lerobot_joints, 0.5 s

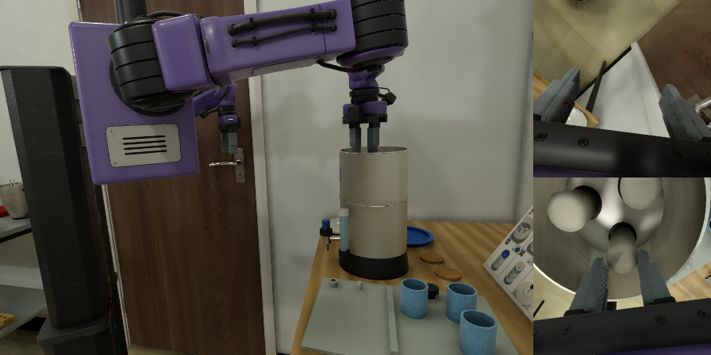R joints 98 25 86 82 62 110 4, 550 -80 314, 0 0 -100, 30 -95 0, 37. L joints 149 111 46 136 -36 -145 89, 326 385 313, 0 0 -100, 0 100 0, 94. Torso joints 847. Base. Camera 47 -699 398, 35 92 -17, 93 -37 -6
{"right_j1.pos": 97.7, "right_j2.pos": 25.4, "right_j3.pos": 85.9, "right_j4.pos": 82.4, "right_j5.pos": 61.7, "right_j6.pos": 109.7, "right_j7.pos": 4.1, "right_grip.pos": 39, "left_j1.pos": 148.6, "left_j2.pos": 110.7, "left_j3.pos": 45.8, "left_j4.pos": 135.5, "left_j5.pos": -35.9, "left_j6.pos": -145.0, "left_j7.pos": 89.4, "left_grip.pos": 100, "t1.pos": 847.5, "forward.pos": 0.0, "left.pos": 0.0, "turn_left.pos": 0.0}

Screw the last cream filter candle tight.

{"right_j1.pos": 102.3, "right_j2.pos": 24.9, "right_j3.pos": 79.9, "right_j4.pos": 82.5, "right_j5.pos": 68.6, "right_j6.pos": 105.0, "right_j7.pos": -65.6, "right_grip.pos": 39, "left_j1.pos": 148.6, "left_j2.pos": 110.6, "left_j3.pos": 46.1, "left_j4.pos": 135.5, "left_j5.pos": -35.6, "left_j6.pos": -145.1, "left_j7.pos": 89.6, "left_grip.pos": 100, "t1.pos": 846.3, "forward.pos": 0.0, "left.pos": 0.0, "turn_left.pos": 0.0}
